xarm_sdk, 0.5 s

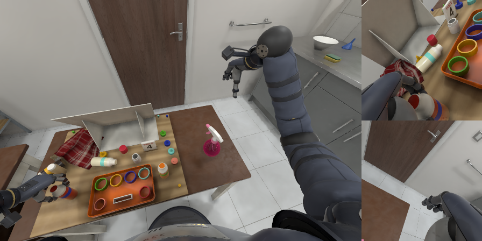R 558 -248 379, 0 0 -100, 100 0 0, 96, tips 15 -12 123, 21 106 124, 4 106 125, -13 107 122, -28 104 102. L 294 482 97, -1 -2 -100, -93 37 1, 37, tips 16 -20 124, 24 -72 125, 6 -72 125, -10 -43 56, -22 -42 50. Base. Camera 126 -7 702, 63 -6 -77, -9 -100 0
right.set_servo_cartesian([558.0, -247.7, 379.1, -180.0, 0.0, 90.0])
right.set_gripper_position(850)
right.move_thumb(14.9, -12.0, 123.1)
right.move_index(21.1, 105.6, 124.2)
right.move_middle(4.0, 106.2, 125.3)
right.move_ring(-12.5, 106.7, 121.6)
right.move_little(-28.2, 104.4, 102.2)
left.set_servo_cartesian([294.2, 481.9, 97.2, 179.7, -1.1, -111.4])
left.set_gripper_position(324)
left.move_thumb(16.5, -20.2, 124.4)
left.move_index(23.9, -71.9, 125.3)
left.move_middle(5.9, -71.7, 125.3)
left.move_ring(-10.0, -42.9, 55.9)
left.move_little(-22.0, -41.6, 50.4)
base.move(0.0, 0.0, 0.0)

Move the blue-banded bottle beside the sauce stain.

right.set_servo_cartesian([558.1, -247.7, 378.9, -180.0, 0.0, 90.0])
left.set_servo_cartesian([293.5, 482.0, 93.8, 179.6, -1.1, -111.4])
left.set_gripper_position(388)
left.move_thumb(16.2, -15.9, 124.4)
left.move_index(23.9, -76.1, 125.3)
left.move_middle(5.8, -75.8, 125.4)
left.move_ring(-10.2, -43.1, 55.8)
left.move_little(-21.6, -41.7, 50.3)
